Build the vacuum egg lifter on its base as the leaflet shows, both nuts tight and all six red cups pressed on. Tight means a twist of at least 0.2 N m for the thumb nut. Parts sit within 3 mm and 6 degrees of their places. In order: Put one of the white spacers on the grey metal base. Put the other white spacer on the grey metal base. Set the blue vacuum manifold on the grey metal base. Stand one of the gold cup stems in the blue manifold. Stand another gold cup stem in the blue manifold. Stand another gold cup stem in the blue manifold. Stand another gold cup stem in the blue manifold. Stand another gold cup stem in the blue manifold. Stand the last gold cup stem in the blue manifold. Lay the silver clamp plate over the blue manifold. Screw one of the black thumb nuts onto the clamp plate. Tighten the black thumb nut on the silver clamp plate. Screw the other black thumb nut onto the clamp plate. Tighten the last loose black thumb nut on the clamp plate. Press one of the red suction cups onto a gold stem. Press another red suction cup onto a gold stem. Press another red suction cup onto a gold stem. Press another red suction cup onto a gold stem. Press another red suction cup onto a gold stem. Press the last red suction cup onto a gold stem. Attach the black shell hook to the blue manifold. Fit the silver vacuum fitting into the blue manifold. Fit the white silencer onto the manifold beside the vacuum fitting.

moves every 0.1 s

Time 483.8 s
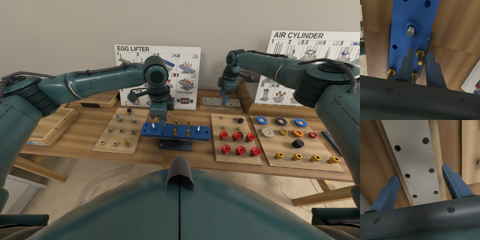C549 R557607379500600500491500400072e582540309 L484595327500600501508499600020e412546305 E500549

hold
hold
hold
L500491500
L497482499
L486479495e488488495
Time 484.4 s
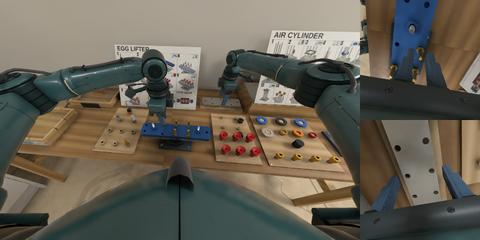C549 R557607379500600500491500400072e582540309 L483590327500600502508498600020e412544305 E500549

L473481490e474487488
L462489486
L456497483
L454500482
L455500482
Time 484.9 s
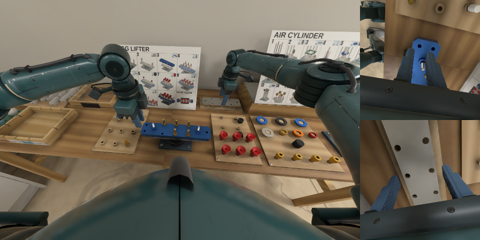C549 R557607379500600500491500400072e582540309 L461586319500600502508498600020e394541294 E500549

L454502483499500501500
L457507484
L471520489
L485532494499500500500
L494531498
